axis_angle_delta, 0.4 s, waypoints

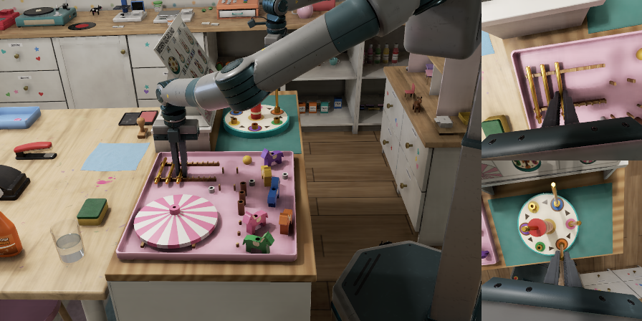R 612 -89 922, 1 0 -100, 24 -97 0, 11. L 669 406 783, 0 0 -100, -88 -48 0, 9. Base. Camera -223 1376 1570, 49 -71 -50, -84 -54 -5

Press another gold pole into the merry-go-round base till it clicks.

right position: 0.1 0.0 0.6; rotation: -0.24 0.96 -0.13 0.1; gripper: 2.6
left position: -1.8 -1.8 5.6; rotation: -0.88 -0.46 -0.10 7.5; gripper: 0.0
base: 0.0 0.0 0.0
